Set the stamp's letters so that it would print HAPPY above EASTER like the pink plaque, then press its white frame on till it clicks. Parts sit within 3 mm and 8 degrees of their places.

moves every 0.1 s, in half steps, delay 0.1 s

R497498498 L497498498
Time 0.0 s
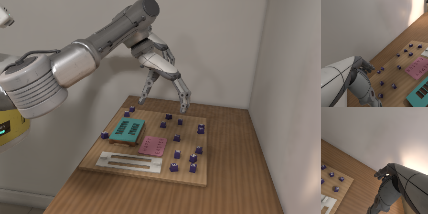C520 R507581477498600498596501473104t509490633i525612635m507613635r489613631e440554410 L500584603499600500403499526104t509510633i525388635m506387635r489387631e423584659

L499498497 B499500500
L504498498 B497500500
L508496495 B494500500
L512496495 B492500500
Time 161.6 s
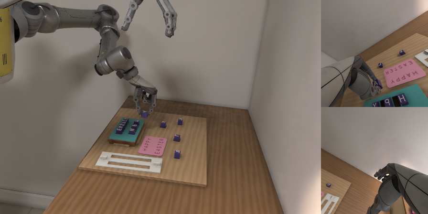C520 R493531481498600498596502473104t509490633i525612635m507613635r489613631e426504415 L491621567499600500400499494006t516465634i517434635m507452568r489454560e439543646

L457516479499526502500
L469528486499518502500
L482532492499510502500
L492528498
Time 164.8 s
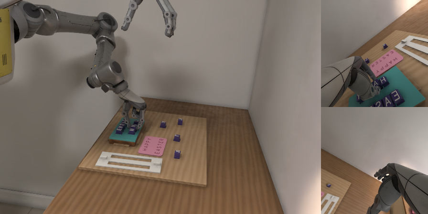C520 R492531481498600498596501473104t509490633i525612635m507613635r489613631e426504415 L483635563499600500401499511006t516465634i517434635m507452568r489454560e437552646

hold
hold
hold
hold
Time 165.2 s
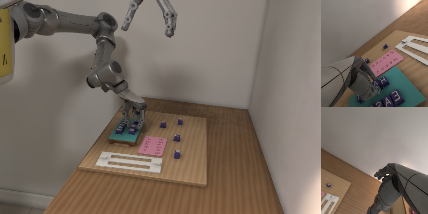C520 R493531481498600498596501473104t509490633i525612635m507613635r489613631e426505415 L483635563499600500401499511006t516465634i517434635m507452568r489454560e437552647

hold
L496498500
hold
hold
hold
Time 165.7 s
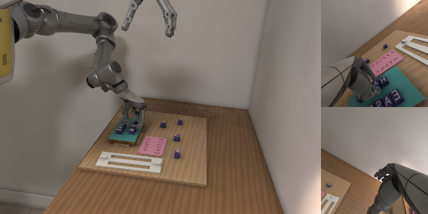C520 R493531481498600498596501473104t509490633i525612635m507613635r489613631e426504415 L483635563498600500401498511006t516465634i517434635m507452568r489454560e437552647

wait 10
Lt503489497
L498498499498500499500t503489497
L497498501495500501500t503489497
L497498501492500502500t503489497
L497498501492500502500t503489497
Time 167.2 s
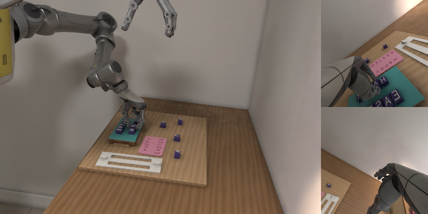C520 R493531481498600498596501473104t509490633i525612635m507613635r489613631e425504415 L483635563498600498401498511006t516465634i517434635m507452568r489454560e436552647

L497498501495498501500t504489497
Lt504489497
Lt504489497
Lt504489497
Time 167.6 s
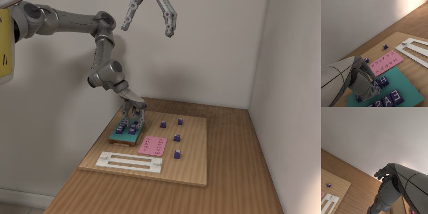C520 R493531481498600498596501473104t509490633i525612635m507613635r489613631e425504415 L483635563497600494401498510006t516465634i517434635m507452568r489454560e435551648

Lt504489497
Lt504489497
Lt504489497
L497498498503502499500t504489497
L498498496504502498500t504489497
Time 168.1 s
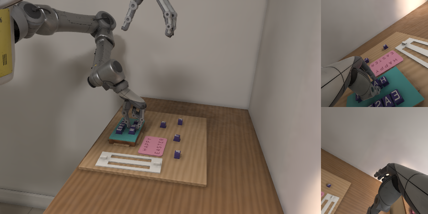C520 R493531481498600498596501473104t509490633i525612635m507613635r489613631e425504415 L483635563497600494401498511006t516465634i517434635m507452568r489454560e435551648

L499498497507500497500t504490497
L499498497507500497500t504489497
Lt504489497
Lt504489497
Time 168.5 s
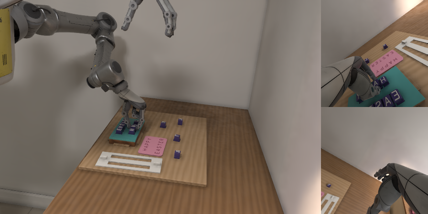C520 R493531481498600498596501473104t509490633i525612635m507613635r489613631e425504415 L483635563499600498401499511006t516465634i517434635m507452568r489454560e436552647

Lt504489497
Lt504489497
Lt504489497
Lt504489497
Lt504489497
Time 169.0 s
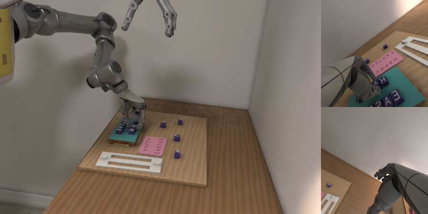C520 R493531481498600498596501473104t509490633i525612635m507613635r489613631e425504415 L483635563499600498401499511006t516465634i517434635m507452568r489454560e436552647

Lt504489497
L498500499t504489497
L498502499t504489497
Lt504490497
L498500499t504490497
L498500499t504490497
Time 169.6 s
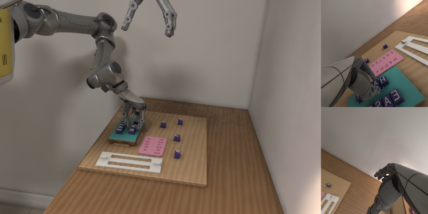C520 R492531481498600498596501473104t509490633i525612635m507613635r489613631e425504415 L483636563499600498401499511006t516465634i517434635m507452568r489454560e436552647

L498502499t504489497
Lt505489497
Lt505489498i501510497
Lt505489498
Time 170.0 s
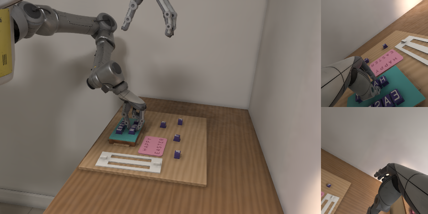C520 R492531481498600498596501473104t509490633i525612635m507613635r489613631e426505415 L483636563499600498401499511006t516465634i517434635m507452568r489454560e436553647

Lt505489497
Lt505489497
Lt504492498i501507498
Lt501497499i500503499
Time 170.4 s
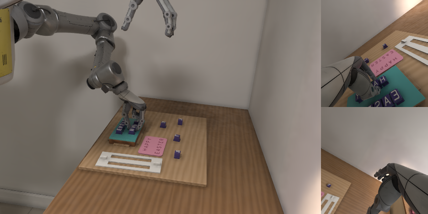C520 R493531481498600498596501473104t509490633i525612635m507613635r489613631e426504415 L483636563499600498401499511006t516465634i517434635m507452568r489454560e436553647

L497500501t500501500i500499500
hold
Lt500501500i500499500
L497498498t500501500i500499500
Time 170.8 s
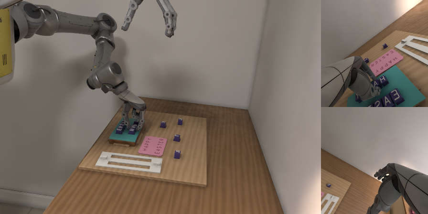C520 R493531481498600498596501473104t509490633i525612635m507613635r489613631e426504415 L483636563499600498401499511009t516467634i517433635m507452568r489454560e436553647

Lt500503500i500497500
Lt499504500i499496500m500501503r500501503
Li500497500m500503505r500501506
Li500498500m499501507r500501506
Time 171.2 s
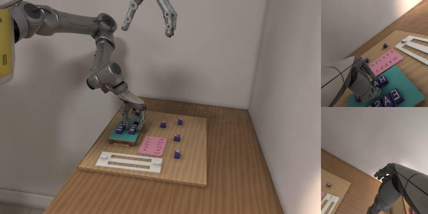C520 R493531481498600498596501473104t509490633i525612635m507613635r489613631e426504415 L483636563499600498401499511013t515470634i516430635m507452569r489454560e436553647

Lm499500504r500501506
L498496499m500500503r500501505
Lm500500502r500501504
Lm500500502r500501503
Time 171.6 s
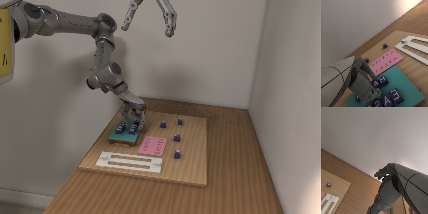C520 R493531481498600498596501473104t509490633i525612635m507613635r489613631e425504415 L483636563499600498401499511015t515471634i517427636m507453575r489456568e436553647

Lt500499500m500500502
Lm500500502
Lm500500502
L497496498m500500502
L497486498m500499502
L497474498
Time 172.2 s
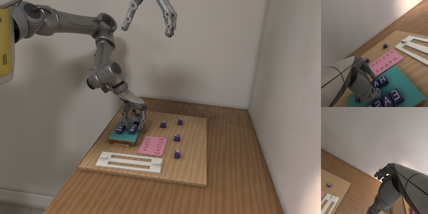C520 R493531481498600498596501473104t509490633i525612635m507613635r489613631e425504415 L483636563499600498401499511014t515471634i517427636m507454578r489457571e436553647

L502462497502498501500m500499502
L508454491502492501500
L513462487501482498500
L515474483501472498500
